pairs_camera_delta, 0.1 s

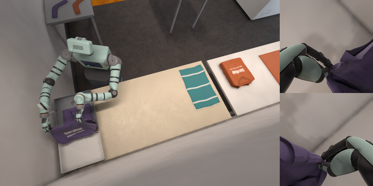R -735 304 1090, 4 80 60, 12 59 -80, 0, tips 15 38 103, 20 48 106, 5 44 104. L -494 238 1119, 1 80 60, -6 -60 80, 0, tips 11 -43 101, 19 -48 105, 1 -45 104. Base. Camera 1430, 3 -34 -94

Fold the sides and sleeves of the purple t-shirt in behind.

R: position x=-3 y=-5 z=+15 rotation rx=+1.1 ry=+0.3 rz=-0.1 thumb thumb_x=+3 thumb_y=+29 thumb_z=-17 index index_x=-4 index_y=-24 index_z=-13 middle middle_x=-1 middle_y=-8 middle_z=-4 | L: position x=-3 y=-5 z=+14 rotation rx=+1.1 ry=+0.3 rz=-0.1 thumb thumb_x=+6 thumb_y=-23 thumb_z=-15 index index_x=-2 index_y=+22 index_z=-12 middle middle_x=+3 middle_y=+9 middle_z=-5 | base forward=+0 left=+0 turn_left=+0.0
